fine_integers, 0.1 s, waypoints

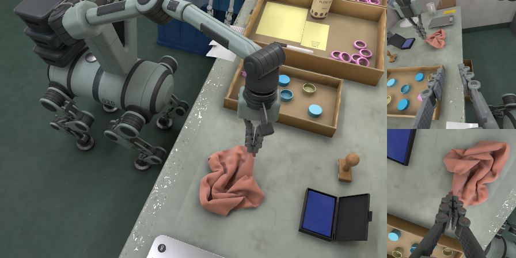R 705 -415 843, 8 -7 -99, -98 -18 -7, 0. L 515 -126 920, 15 -83 -53, -98 -18 0, 32. Camera 724 -878 1500, -21 56 -80, 94 35 0
70463,-41508,84306,-24040,20156,-1654,18,51499,-12589,92023,17704,-14836,9801,3198

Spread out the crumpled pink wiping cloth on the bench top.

64740,-36942,94127,-24063,20144,-2809,0,51698,-12631,91957,17702,-14895,9802,3273
